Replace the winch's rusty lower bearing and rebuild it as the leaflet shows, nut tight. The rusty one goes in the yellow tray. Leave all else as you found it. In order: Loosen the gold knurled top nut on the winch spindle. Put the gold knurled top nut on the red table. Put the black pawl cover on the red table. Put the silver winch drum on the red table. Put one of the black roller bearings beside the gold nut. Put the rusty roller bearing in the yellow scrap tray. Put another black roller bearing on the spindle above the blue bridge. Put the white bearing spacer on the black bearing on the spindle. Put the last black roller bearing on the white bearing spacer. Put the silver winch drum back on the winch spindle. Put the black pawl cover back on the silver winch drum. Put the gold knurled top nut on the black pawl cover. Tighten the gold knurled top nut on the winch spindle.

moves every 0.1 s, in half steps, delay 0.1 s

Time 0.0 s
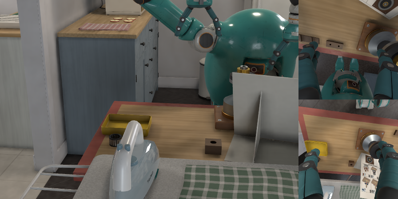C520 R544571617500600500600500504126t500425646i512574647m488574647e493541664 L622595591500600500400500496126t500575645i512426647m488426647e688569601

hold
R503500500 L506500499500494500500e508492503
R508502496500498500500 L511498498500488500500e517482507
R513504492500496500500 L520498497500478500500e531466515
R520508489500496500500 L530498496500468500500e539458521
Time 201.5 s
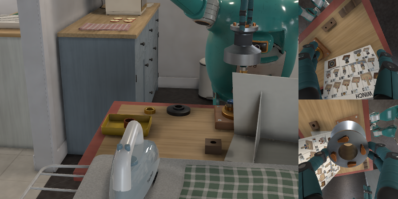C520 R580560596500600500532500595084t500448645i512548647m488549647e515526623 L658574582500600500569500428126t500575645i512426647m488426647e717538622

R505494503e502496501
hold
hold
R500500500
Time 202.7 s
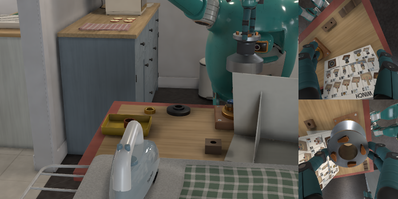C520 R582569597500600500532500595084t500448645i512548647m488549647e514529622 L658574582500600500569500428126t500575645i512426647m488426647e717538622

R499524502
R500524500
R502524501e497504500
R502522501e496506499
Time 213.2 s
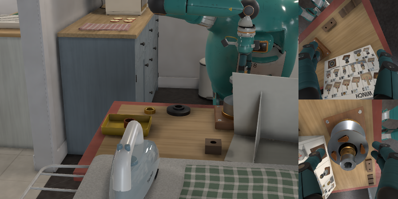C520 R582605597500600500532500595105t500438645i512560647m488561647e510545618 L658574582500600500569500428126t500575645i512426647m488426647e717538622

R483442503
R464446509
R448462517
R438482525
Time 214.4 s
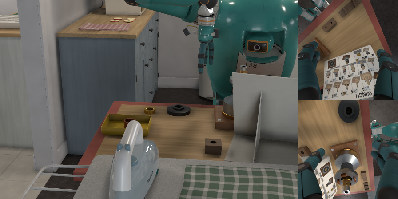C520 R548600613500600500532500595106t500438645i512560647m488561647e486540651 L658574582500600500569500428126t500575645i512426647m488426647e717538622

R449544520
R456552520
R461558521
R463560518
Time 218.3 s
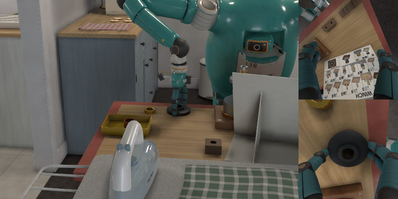C520 R528645622500600500532500595084t500448646i512548647m488550647e480548663 L658574582500600500569500428126t500575645i512426647m488426647e717538622

Rm500486500
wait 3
R500486500
R500468500
R500448503
R500434503
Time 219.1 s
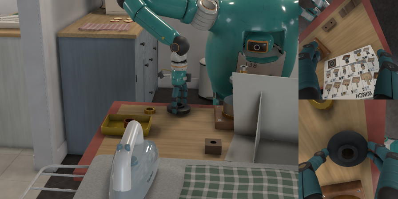C520 R528642621500600500532500595084t500448646i512548647m488550647e480546665 L658574582500600500569500428126t500575645i512426647m488426647e717538622

R504430501
R512432496
R515432493
R516432492
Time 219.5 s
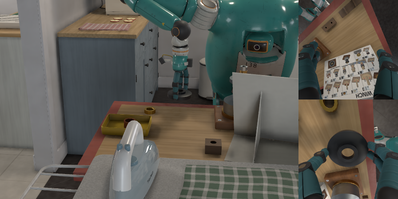C520 R529627622500600500532500595084t500448646i512548647m488550647e480542671 L658574582500600500569500428126t500575645i512426647m488426647e717538622

R514430490
R516430492
R525440486
R538450478
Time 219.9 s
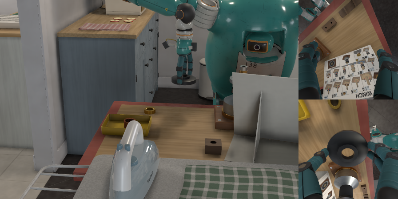C520 R533611620500600500532500595084t500448646i512548647m488550647e480540672 L658574582500600500569500428126t500575645i512426647m488426647e717538622

R547456472
R551460470e516498433
R552462471
R552460471
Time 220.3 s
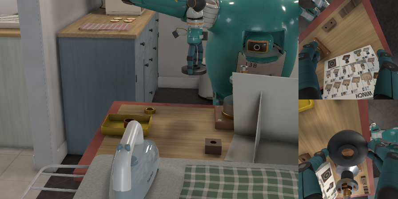C520 R542601614500600500532500595084t500448646i512548647m488550647e483541660 L658574582500600500570500428126t500575645i512426647m488426647e717538622

R552460471
R552458468
R552458471
R554460472
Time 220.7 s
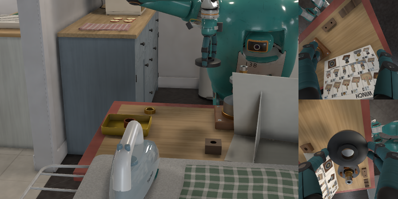C520 R554592608500600500532500595084t500448646i512548647m488550647e489539645 L658574582500600500569500428126t500575645i512426647m488426647e717538622

R557476475
R563492476e548490443
R567502479
R568502477
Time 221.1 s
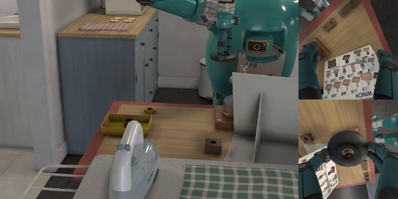C520 R566587602500600500532500595084t500448646i512548647m488550647e499537632 L658574582500600500569500428126t500575645i512426647m488426647e717538622

R567504479
R561508480
R536518487
R512526496
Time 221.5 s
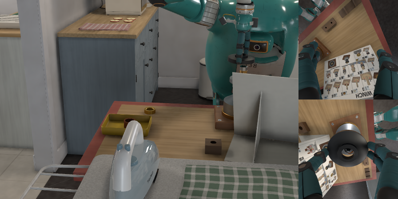C520 R581588598500600500532500595084t500448646i512548647m488550647e510538621 L658574582500600500569500428126t500575645i512426647m488426647e717538622

R499520502
hold
R500500500
hold
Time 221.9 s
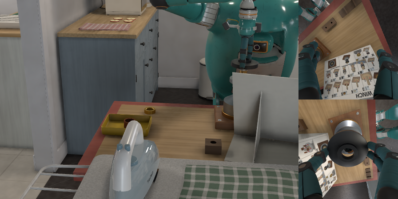C520 R582592597500600500532500595084t500448646i512548647m488550647e511539619 L658574582500600500569500428126t500575645i512426647m488426647e717538622

hold
hold
R500502500
R499504502
R499504502
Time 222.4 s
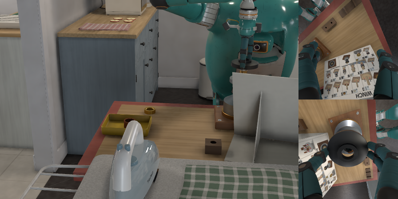C520 R583592597500600500532500595084t500448646i512548647m488550647e511539619 L658574582500600500569500428126t500575645i512426647m488426647e717538622

R500504500
R500506500
R499506502
R499506502
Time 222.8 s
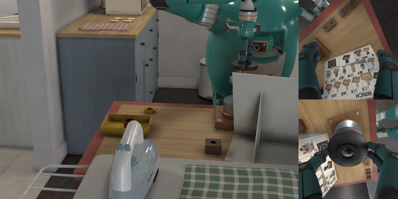C520 R582593598500600500532500595084t500448646i512548647m488550647e511540619 L658574582500600500569500428126t500575645i512426647m488426647e717538622

R500506500
R500506500
R500506500e502496501
R500506500
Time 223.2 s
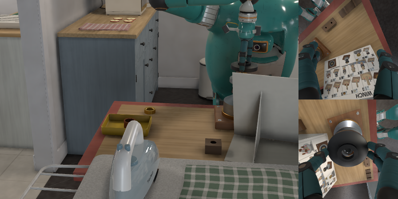C520 R582595598500600500532500595084t500448646i512548647m488550647e511541619 L658574582500600500570500428126t500575645i512426647m488426647e717538622

R500504500
R500508500
R501506498
R500506500
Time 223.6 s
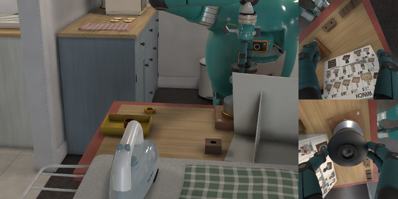C520 R582596598500600500532500595084t500448646i512548647m488550647e511540619 L658574582500600500569500428126t500575645i512426647m488426647e717538622

R500506500
R500506500
R500504500
R500504500
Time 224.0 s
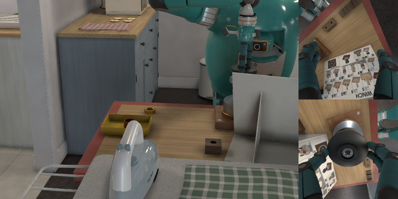C520 R582597598500600500532500595084t500448646i512548647m488550647e511541619 L658574582500600500569500428126t500575645i512426647m488426647e717538622

R501506498
R501508498
R500506500
R500504500
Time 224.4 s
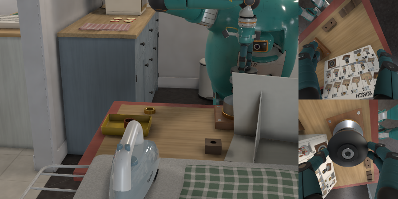C520 R582599597500600500532500595084t500448646i512548647m488550647e511542619 L658574582500600500569500428126t500575645i512426647m488426647e717538622

R500506500
R500508500
R501508498
R501506498
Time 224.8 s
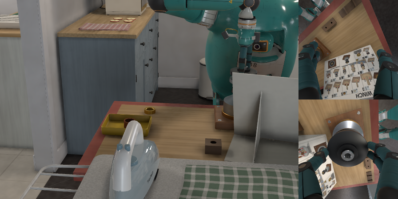C520 R582600598500600500532500595084t500448646i512548647m488549647e511542619 L658574582500600500569500428126t500575645i512426647m488426647e717538622

R500506500
R500506500
R501506498
R501506498
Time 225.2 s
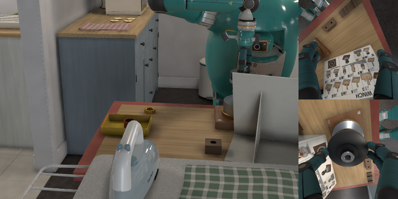C520 R582601598500600500532500595084t500448646i512548647m488550647e510543619 L658574582500600500569500428126t500575645i512426647m488426647e717538622

R501506498
R503506500
R502506501
R500506500
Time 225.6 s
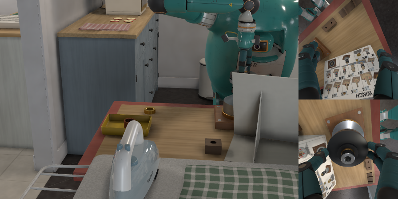C520 R582603598500600500532500595084t500448646i512548647m488549647e510544618 L658574582500600500569500428126t500575645i512426647m488426647e717538622

R500506500
R501506498
R501506498
R501508498
R501500498
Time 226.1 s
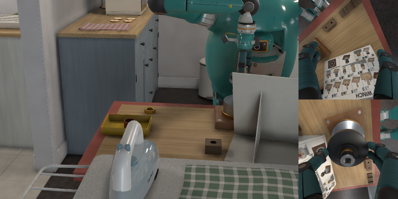C520 R582604598500600500532500595084t500448646i512548647m488550647e510544618 L658574582500600500569500428126t500575645i512426647m488426647e717538622

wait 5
Rt500510500i500493500m500493500
Rt500501500i500499500m500499500
Rt500499500i500501500m500501500
Rt500497500i500502500m500502500
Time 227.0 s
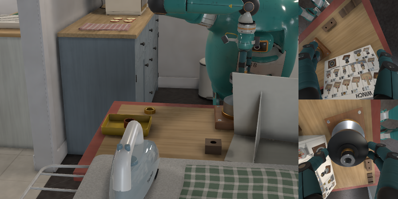C520 R582603597500600500532500595086t500447645i512550647m488551647e510544618 L658574582500600500569500428126t500575645i512426647m488426647e717538622

Rt500496500i500503500m500503500
Rt500493500i500507500m500507500
Ri500508500
Rt500497500i500506500
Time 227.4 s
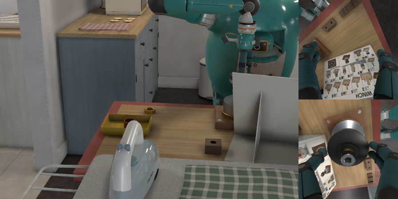C520 R582604597500600500532500595097t500441646i512555647m488556647e511544618 L658574582500600500569500428126t500575645i512426647m488426647e717538622

hold
hold
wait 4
R500492500
R500480500
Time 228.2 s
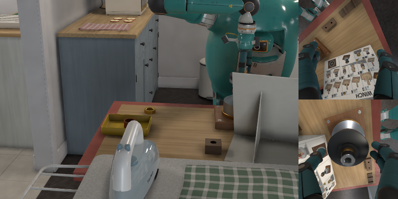C520 R582603597500600500532500595102t500440646i512559647m488558647e510544618 L658574582500600500569500428126t500575645i512426647m488426647e717538622

R500468500
R499464502
R497470500
R498478499
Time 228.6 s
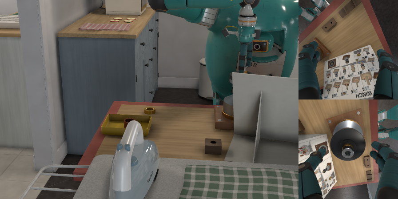C520 R582597598500600500532500595102t500440646i512559647m488558647e511542619 L658574582500600500569500428126t500575645i512426647m488426647e717538622

R500488500
hold
hold
R485496504t500506500i500497500m500496500
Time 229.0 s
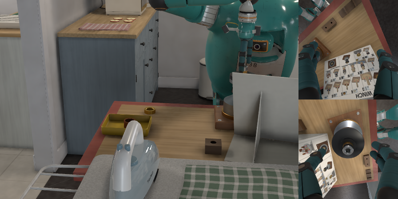C520 R582594597500600500532500595102t500440646i512559647m488558647e511541619 L658574582500600500569500428126t500575645i512426647m488426647e717538622

R469492510t500513500i500489500m500488500
R453486518t500512500i500489500m500488500
R439484523t500508500i500489500m500488500
R433498521t500504500i500489500m500488500
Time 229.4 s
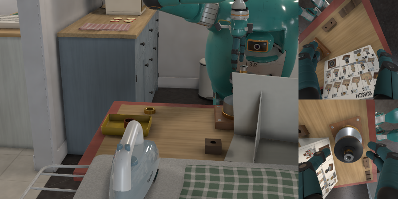C520 R574592600500600500532500595080t500451646i512549647m488547647e505540624 L658574582500600500569500428126t500575645i512426647m488426647e717538622

R433514519t500503500i500489500m500495500e451498558
R436524518t500505500i500495500m500495500
R436526518t500508500i500496500m500497500
R434528520t500499500
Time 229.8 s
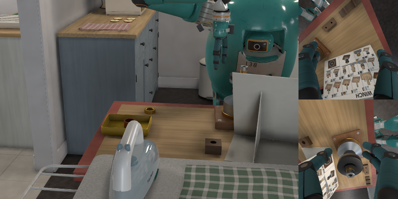C520 R560595604500600500532500595066t500456646i512539647m488539647e494540636 L658574582500600500569500428126t500575645i512426647m488426647e717538622

R434526520t500505499i500492499m500493499
R436526518t500502500i500499500m500499500
R436528518t500509499i500496499m500495499
R434528517t500502500i500503500m500502500
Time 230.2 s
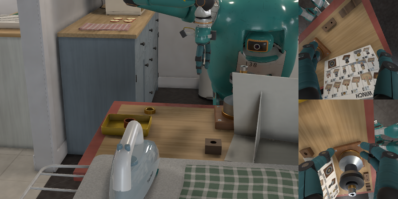C520 R545601608500600500532500595057t500460645i512535647m488535646e486541651 L658574582500600500569500428126t500575645i512426647m488426647e717538622

R434526517i500502500
R436528518
R436528518
R434526517
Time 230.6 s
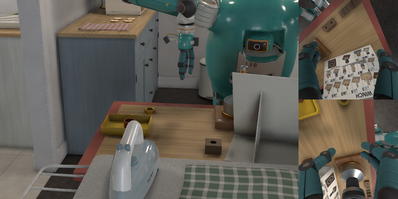C520 R531608612500600500532500595057t500462645i512536646m488536646e481541665 L658574582500600500569500428126t500575645i512426647m488426647e717538622

R431528517
R436532518
R441540517
R448548517
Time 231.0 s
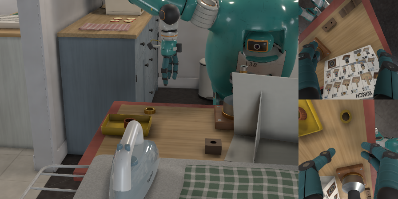C520 R517614616500600500532500595057t500462645i512536646m488536646e480538678 L658574582500600500569500428126t500575645i512426647m488426647e717538622

R451552517e499502522
R452552515
R455554515
R466558513
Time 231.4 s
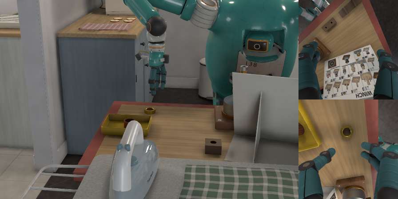C520 R506626619500600500532500595057t500462645i512536646m488536646e480538683 L658574582500600500569500428126t500575645i512426647m488426647e717538622

R477558508
R488550504
R497540500
R500522500
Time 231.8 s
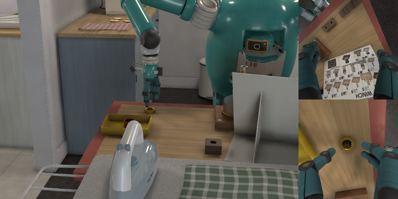C520 R501637621500600500532500595057t500462645i512536646m488536646e480539681 L658574582500600500569500428126t500575645i512426647m488426647e717538622

hold
hold
hold
R500504497t500502500i500498500m500499500
R498508496t500507499i500495500m500495500
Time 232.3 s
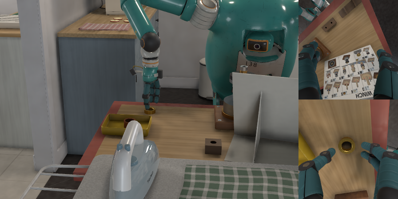C520 R501639621500600500532500595057t500462645i512536646m488536646e480540679 L658574582500600500569500428126t500575645i512426647m488426647e717538622

R496512495t500503500i500498500m500498500
R495514497t500508499i500493499m500493499
R498516499t500498500i500501500m500501500
R500518500
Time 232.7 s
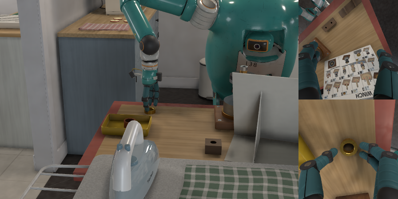C520 R500642620500600500532500595046t500469645i512531646m488532646e479540677 L658574582500600500569500428126t500575645i512426647m488426647e717538622

R500516500t500496501m500503501
R500510500
R500504500
R500502500
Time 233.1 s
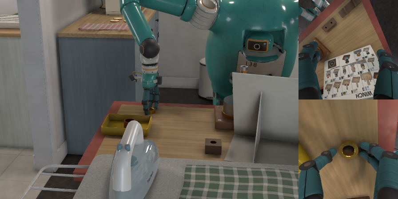C520 R501645620500600500532500595053t500465646i512534646m488535647e479541676 L658574582500600500569500428126t500575645i512426647m488426647e717538622

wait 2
Rt500504500i500496500m500496500
Rt500505500i500495500m500495500
Rt500505500m500495500
Rt500505500i500495500m500495500
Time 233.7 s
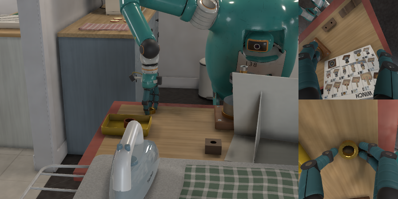C520 R501645620500600500532500595046t500468646i512531646m488531647e479541675 L658574582500600500569500428126t500575645i512426647m488426647e717538622

Rt500505500i500495500m500495500
Rt500505500i500495500m500495500
Rt500500499i500500501m500495500
Rt500505498i500497499m500497499
Rt500514496i500490497m500491497
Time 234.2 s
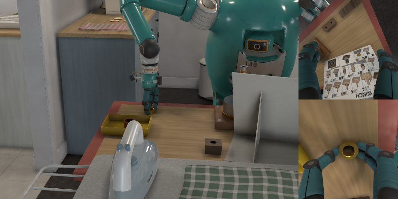C520 R501645620500600500532500595038t500472646i512527647m488527647e479541675 L658574582500600500569500428126t500575645i512426647m488426647e717538622

Rt500522493i500484495m500486495
Rt500523492i500483495m500484495
Rm500483495
hold
hold
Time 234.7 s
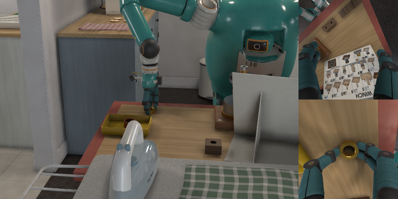C520 R501645620500600500532500595035t500474645i512526646m488526646e479541675 L658574582500600500569500428126t500575645i512426647m488426647e717538622

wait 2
R500484500500498500500
R500466500500496500500
R499446502500496500500
R500434500500492500500
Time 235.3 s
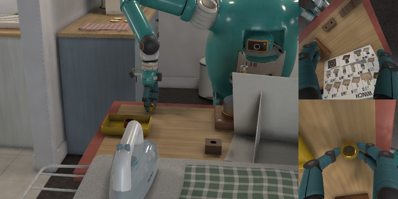C520 R501640620500600500531500595035t500474645i512526646m488526646e480540677 L658574582500600500569500428126t500575645i512426647m488426647e717538622

R512430496500488500500
R526434494500484500500
R535440493500480500500
R537442489500478500500
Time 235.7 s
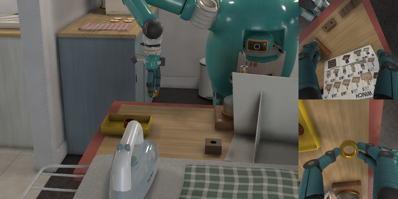C520 R504625619500600499521501598035t500474645i512526646m488526646e480537683 L658574582500600500569500428126t500575645i512426647m488426647e717538622

R541444490501478498500e497508498
R543442491501478498500
R544446490502476501500
R548452488502478501500
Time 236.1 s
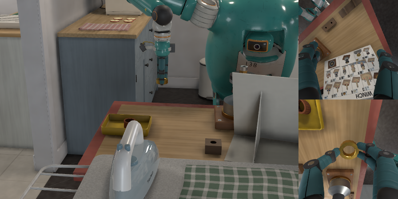C520 R513613617500600500504500600035t500474645i512526646m488526646e480538683 L658574582500600500569500428126t500575645i512426647m488426647e717538622

R553460484500478500500
R560466481500480500500
R563470481501480498500
R562472478501480498500
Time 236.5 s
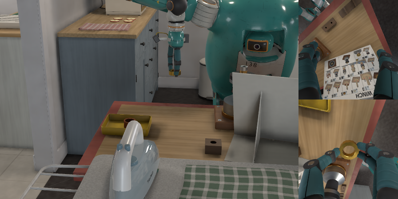C520 R526604614499600500487500599035t500474645i512526646m488526646e480539674 L658574582500600500569500428126t500575645i512426647m488426647e717538622

R561472477500478500500
R562470478500478500500
R563470481500480500500
R563472481500480500500
